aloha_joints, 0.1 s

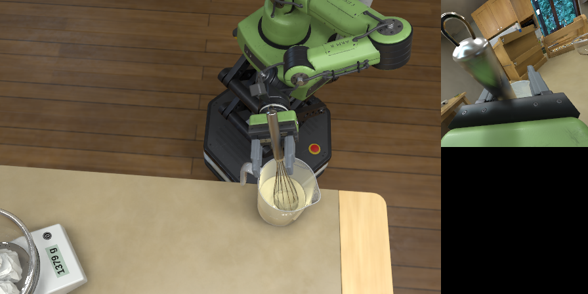R joints -89 71 -88 133 -36 -88 -123, 415 342 187, 71 69 18, 70 -65 -30, 54. Torso joints 178. Camera 708 534 1002, -27 -32 -91, -76 65 0
[-1.558, 1.244, -1.527, 2.316, -0.633, -1.538, -2.155, 0.58, 0.178]

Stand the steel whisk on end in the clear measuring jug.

[-1.593, 1.305, -1.572, 2.385, -0.474, -1.577, -1.880, 0.15, 0.178]
